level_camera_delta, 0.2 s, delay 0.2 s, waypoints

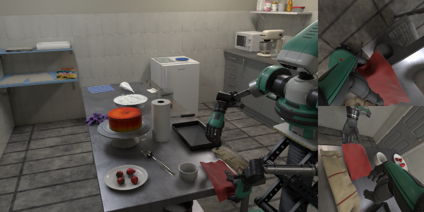R 289 646 1279, 0 100 0, -51 0 -86, 32, tips 15 23 124, 21 70 126, 4 71 125, -12 71 122, -28 73 109. L 296 748 1035, -31 34 89, -11 -94 33, 96, tips 15 11 123, 21 -104 125, 4 -104 126, -13 -105 122, -28 -103 103. Base. Camera 1594, 0 34 94, 100 1 0

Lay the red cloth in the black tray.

R500500500500501500499t500500500i500500500m500500500r500500500l500500500 L504493491500500500500t500500500i500500500m500500500r500501500l500500500 B500500500
